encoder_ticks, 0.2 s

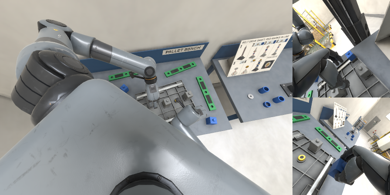R joints 6 31 -66 112 -19 -94 104, 386 -95 152, 0 0 -100, 83 -56 0, 38, tips 16 20 123, 26 74 125, 6 74 125, -13 42 57. L joints 29 70 -66 127 94 -58 -82, 303 150 180, 1 -4 -100, 63 78 -2, 60, tips 17 -8 123, 27 -85 125, 6 -85 124, -13 -41 66. Torso joints 901. Base. Head 36 68. Camera 97 34 810, 30 22 -93, 59 -81 0
2117,2399,1293,3322,1834,973,3226,38,16,20,123,26,74,125,6,74,125,-13,42,57,2381,2847,1297,3488,3113,1385,1119,60,17,-8,123,27,-85,125,6,-85,124,-13,-41,66,901,0,0,2048,2458,2821

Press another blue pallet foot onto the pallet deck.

2106,2333,1233,3278,1787,941,3269,23,20,49,114,25,58,121,6,59,120,-13,41,57,2391,2889,1328,3433,3204,1335,1005,61,17,-8,123,27,-85,125,6,-86,124,-13,-40,66,900,0,0,2048,2458,2821
